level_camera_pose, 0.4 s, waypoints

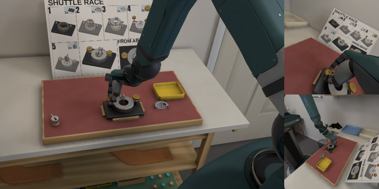R -45 612 751, -27 96 -6, -23 0 97, 9, tips 16 28 124, 16 60 125, 6 44 71. Base. Camera 689, 6 62 79, 100 -9 0
R489653438473596494477500597009t500500500i500500500m500500500 B500500500

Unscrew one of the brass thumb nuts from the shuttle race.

R488653438491600496455500589000t503531488i506471485m500500496
